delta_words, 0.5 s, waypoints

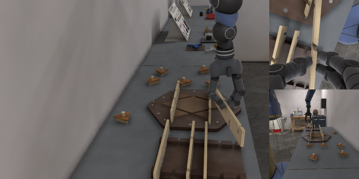R 291 506 973, 7 100 0, 100 -7 3, 3, tips 0 -13 176, 15 12 178, -15 12 178. Camera 669, -3 40 92, 100 7 0

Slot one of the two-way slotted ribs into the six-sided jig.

R left 14 away 201 tipaway 1 ccw 26 close 3t500525488i500482492m500480491
